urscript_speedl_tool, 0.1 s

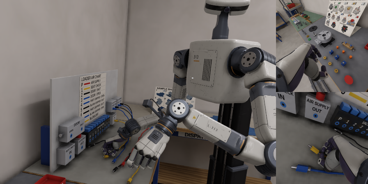R -128 574 1173, -13 96 -25, -89 0 46, 0, tips 18 39 105, 19 57 108, 6 43 75, -10 40 66, -22 39 59. L 15 345 654, -31 93 18, 52 0 86, 18, tips 17 -24 106, 17 -70 107, 6 -44 74, -10 -40 66, -22 -39 60. Base. Camera 574, 1 16 99, 100 -7 0

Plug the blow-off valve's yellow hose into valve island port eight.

speedl(in_tool([0.000, 0.000, 0.000, 0.00, 0.00, 0.00]), a=5) # right
rq_move(253) # right
set_thumb([0.002, -0.012, 0.002]) # right
set_index([0.000, 0.000, 0.000]) # right
set_middle([0.000, 0.000, 0.000]) # right
set_ring([0.000, 0.000, 0.000]) # right
set_little([0.000, 0.000, 0.000]) # right
speedl(in_tool([0.000, 0.000, 0.000, 0.00, 0.00, 0.00]), a=5) # left
rq_move(206) # left
set_thumb([0.000, 0.000, 0.000]) # left
set_index([0.000, 0.000, 0.000]) # left
set_middle([0.000, 0.000, 0.000]) # left
set_ring([0.000, 0.000, 0.000]) # left
set_little([0.000, 0.000, 0.000]) # left
set_base([0.000, 0.000, 0.00])
